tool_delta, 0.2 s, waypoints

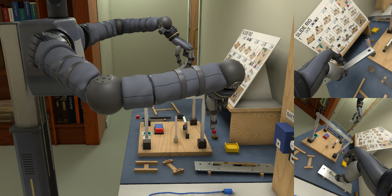R 191 339 835, 0 99 17, 2 -17 99, 41, tips 15 8 125, 15 86 126, 6 43 74, -10 40 66, -22 39 59. L 176 275 1384, 0 100 0, -93 0 36, 15, tips 15 -31 124, 23 -61 125, 6 -61 126, -10 -43 56, -22 -42 51. Base. Camera 1362, -1 30 95, 100 2 0

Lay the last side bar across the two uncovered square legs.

R500500500500500500499t500500500i500500500m500500500r500500500l501500500 L516504497500500513485t501483494i499508497m500509496r500500500l501501501 B500500500
